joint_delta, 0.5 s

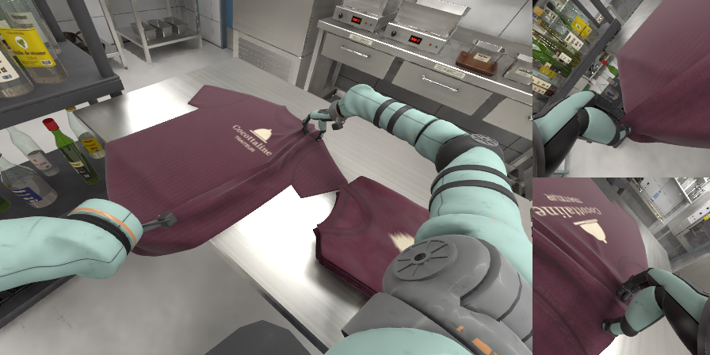R joints 33 84 -29 70 116 -52 -10, 543 -566 13, 1 0 -100, 99 16 1, 40, tips 12 13 104, 18 65 106, 4 65 105. L joints 94 39 -84 123 91 -121 159, 446 37 40, 0 0 -100, -97 -23 0, 0, tips 14 -39 102, 18 -49 105, 5 -44 103. Torso joints 180. Base. Head -35 40. Camera 168 -49 473, 48 -44 -76, -56 -82 12

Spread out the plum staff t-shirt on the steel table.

R498500500502499501500460t503537489i499475494m500485497 L501501500501501499501500t503474484i497522489m500507496 B500500500 E500500
